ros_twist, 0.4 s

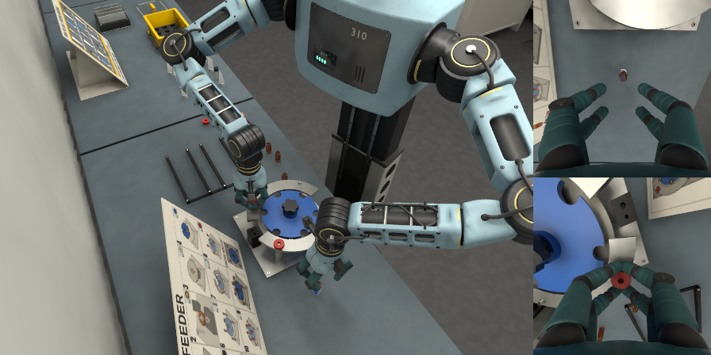R 342 -76 943, -1 0 -100, 77 -64 -1, 0, tips 19 -6 131, 19 6 131, -19 6 130, -19 -7 130. L 390 209 964, 0 0 -100, -95 31 0, 40, tips 19 28 131, 19 -29 131, -19 -28 131, -19 28 131. Base. Camera 742 396 1753, -46 -47 -76, -70 71 -2

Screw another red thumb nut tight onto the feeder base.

right_twist: {linear: {x: 0.001, y: 0.002, z: -0.001}, angular: {x: 0.00, y: 0.00, z: -1.60}}
right_gripper: {position: 0.000}
right_thumb: {thumb_x: -0.001, thumb_y: 0.003, thumb_z: -0.001}
right_index: {index_x: 0.000, index_y: -0.003, index_z: -0.002}
right_middle: {middle_x: 0.000, middle_y: -0.003, middle_z: -0.002}
right_ring: {ring_x: 0.000, ring_y: 0.004, ring_z: -0.002}
left_twist: {linear: {x: 0.000, y: 0.000, z: 0.000}, angular: {x: 0.00, y: 0.00, z: 0.00}}
left_gripper: {position: 0.040}
left_thumb: {thumb_x: 0.000, thumb_y: 0.000, thumb_z: 0.000}
left_index: {index_x: 0.000, index_y: 0.000, index_z: 0.000}
left_middle: {middle_x: 0.000, middle_y: 0.000, middle_z: 0.000}
left_ring: {ring_x: 0.000, ring_y: 0.000, ring_z: 0.000}
cmd_vel: {linear: {x: 0.000, y: 0.000}, angular: {z: 0.000}}
